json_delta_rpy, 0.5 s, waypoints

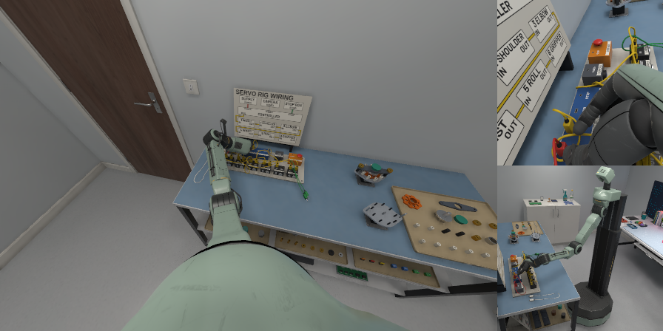R 834 -90 106, 68 -21 -71, -41 -91 -12, 6, tips 20 38 149, 21 75 150, 8 52 90, -13 49 81. Base. Head -8 50. Camera 107 -11 777, 64 -9 -76, -13 -99 0

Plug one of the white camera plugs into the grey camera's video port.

{"arm": {"position": {"x": -9.2, "y": 81.9, "z": 50.0}, "rotation": {"roll": -26.1, "pitch": 23.0, "yaw": 28.6}, "grip": 0.04, "thumb": {"thumb_x": -0.1, "thumb_y": 1.1, "thumb_z": -0.1}, "index": {"index_x": 0.1, "index_y": -0.9, "index_z": -0.1}, "middle": {"middle_x": -0.1, "middle_y": 0.1, "middle_z": 0.2}, "ring": {"ring_x": 0.0, "ring_y": 0.3, "ring_z": -0.6}}, "base": {"forward": 0.3, "left": 0.0, "turn_left": 0.0}, "head": {"pan": 0.1, "tilt": 0.0}}
